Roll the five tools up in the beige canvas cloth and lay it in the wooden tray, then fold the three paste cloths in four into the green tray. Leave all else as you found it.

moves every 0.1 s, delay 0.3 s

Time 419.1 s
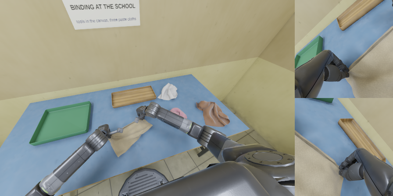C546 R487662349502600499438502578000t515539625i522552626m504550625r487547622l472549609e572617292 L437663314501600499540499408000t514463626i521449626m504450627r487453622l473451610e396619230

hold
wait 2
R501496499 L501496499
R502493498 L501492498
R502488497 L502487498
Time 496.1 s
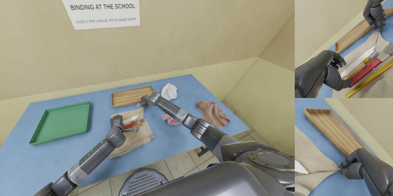C546 R493661376501600504453497588000t515542625i522551626m504547626r488547622l472549609e565613299 L455659332492596528527529408045t515483625i521423625m504423626r487423622l473421609e410625239

hold
Lt499502500
hold
Lt500499500
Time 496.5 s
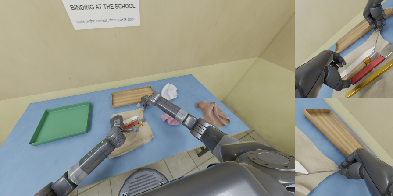C546 R493661376501600504453497588000t515542625i522551626m504547626r488547622l472549609e565613299 L455659332492596528527529408045t516483624i521423625m504423626r487423622l473421609e410625239

hold
hold
hold
hold
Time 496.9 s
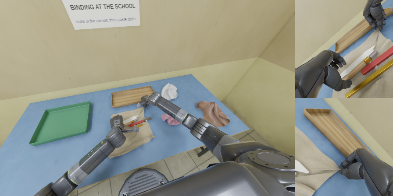C546 R493661376501600504453497588000t514542625i522551626m504547626r488547622l472549609e565613299 L455659332492596528527529408046t515484624i521423625m504423626r487423622l473421609e410625239

hold
hold
hold
L499495499
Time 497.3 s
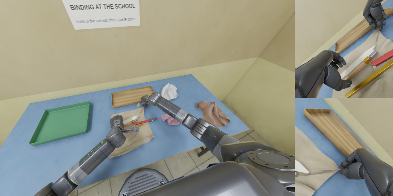C546 R493661376501600504453497588000t514542625i522551626m504547626r488547622l472549609e565613299 L455659332492596528527529408045t515484625i521423625m504423626r487423622l473421609e410625239

L498490500
L496484501
L494483502499501500500e491494507
L490484504498501499500
L487487505497502499500
